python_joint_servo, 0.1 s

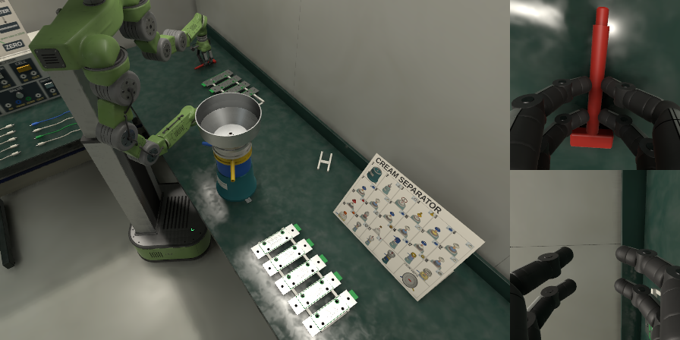R joints -60 -24 36 74 73 51 82, 475 137 933, 96 28 0, -1 0 -100, 40, tips 19 -28 147, 18 28 146, -18 28 146, -18 -28 147. L joints 71 28 33 25 146 106 25, 257 717 800, 0 -1 -100, -64 77 0, 7, tips 19 13 146, 18 -11 146, -18 -13 146, -18 11 146. Torso joints 714. Base. Camera 495 -1093 1919, 1 64 -77, 100 -5 -2
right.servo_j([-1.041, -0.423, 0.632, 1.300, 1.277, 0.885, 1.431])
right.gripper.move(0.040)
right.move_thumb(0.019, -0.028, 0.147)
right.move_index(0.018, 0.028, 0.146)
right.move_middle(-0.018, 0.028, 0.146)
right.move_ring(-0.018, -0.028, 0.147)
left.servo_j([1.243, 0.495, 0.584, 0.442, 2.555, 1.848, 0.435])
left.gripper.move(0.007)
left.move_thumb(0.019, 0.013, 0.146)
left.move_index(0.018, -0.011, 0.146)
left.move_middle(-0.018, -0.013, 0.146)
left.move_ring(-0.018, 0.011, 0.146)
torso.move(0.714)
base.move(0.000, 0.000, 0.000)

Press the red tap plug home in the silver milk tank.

right.move_middle(-0.018, 0.029, 0.147)
left.servo_j([1.243, 0.478, 0.622, 0.449, 2.538, 1.886, 0.417])
left.gripper.move(0.000)
left.move_thumb(0.019, 0.002, 0.141)
left.move_index(0.018, 0.004, 0.139)
left.move_middle(-0.018, 0.002, 0.140)
left.move_ring(-0.018, -0.005, 0.139)
